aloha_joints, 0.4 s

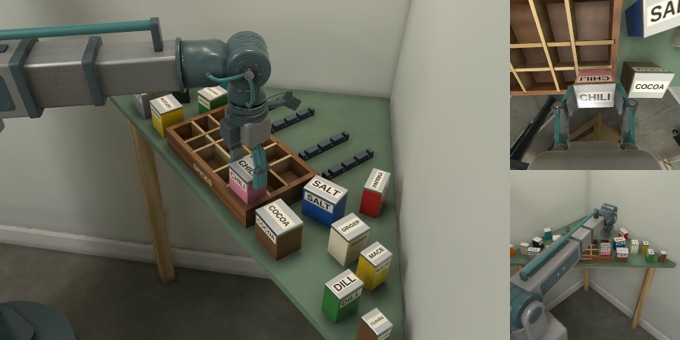R joints -12 92 77 100 0 -92 -32, 672 137 98, 0 0 -100, 70 -72 0, 59. Torso joints 630. Camera 782 -543 711, -11 74 -66, 99 14 0
[-0.216, 1.611, 0.077, 0.100, 0.002, -1.611, -0.555, 0.62, 0.630]

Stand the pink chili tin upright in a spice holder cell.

[-0.218, 1.576, 0.076, 0.099, 0.002, -1.576, -0.554, 0.52, 0.630]
